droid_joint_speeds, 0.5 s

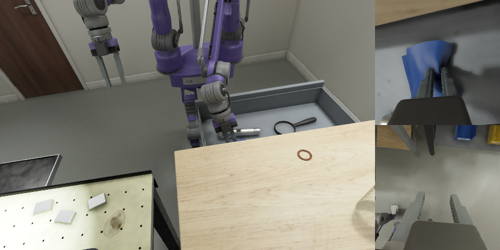R joints 25 -3 87 10 69 -27, 417 -345 309, 26 0 -97, 0 -100 0, 40. L joints -20 37 124 -25 67 24, 574 37 38, 37 24 -90, 0 -97 -25, 11. Torso joints 272. Camera 1061 -115 682, -71 -1 -70, 10 99 -12

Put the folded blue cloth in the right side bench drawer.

[0.00, 0.00, 0.00, 0.00, 0.00, 0.00, 0.50, 0.04, -0.01, 0.02, 0.15, -0.07, -0.05, 0.91, 0.000]
